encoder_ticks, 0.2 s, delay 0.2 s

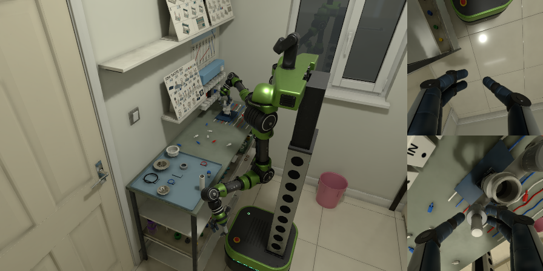R joints 42 43 61 41 -103 98, 588 -589 928, 0 0 -100, -64 -77 0, 36, tips 0 -27 145, 12 27 146, -12 26 147. L joints 58 -17 114 -40 -103 -86, 160 477 765, 0 0 -100, -94 35 0, 26, tips 0 22 146, 12 -21 146, -12 -21 146. Torso joints 607. Base. Camera -169 1314 1980, 37 -74 -56, -89 -45 0
2531,2541,2745,2517,876,3159,36,0,-27,145,12,27,146,-12,26,147,2707,1860,3349,1588,872,1069,26,0,22,146,12,-21,146,-12,-21,146,607,0,0,2048

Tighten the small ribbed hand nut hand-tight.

2531,2536,2754,2514,888,3176,27,0,-22,145,12,20,146,-12,22,147,2707,1860,3349,1587,872,1069,26,0,22,146,12,-21,146,-12,-21,146,607,0,0,2048
